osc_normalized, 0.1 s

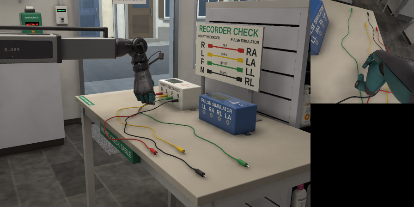R 748 -67 906, 38 16 -91, -45 -83 -33, 4, tips 17 30 104, 18 65 105, 7 34 82, -8 30 74, -18 31 65. Base. Camera 173 -1234 1270, 43 86 -27, 89 -45 0

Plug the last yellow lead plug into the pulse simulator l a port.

[-0.132, -0.100, -0.008, -0.034, 0.030, -0.149, 0.90, 0.000, 0.000, 0.000, 0.000, 0.000, 0.000, 0.000, 0.000, 0.000, 0.000, 0.000, 0.000, 0.000, 0.001, 0.015, 0.000, 0.000, 0.000]
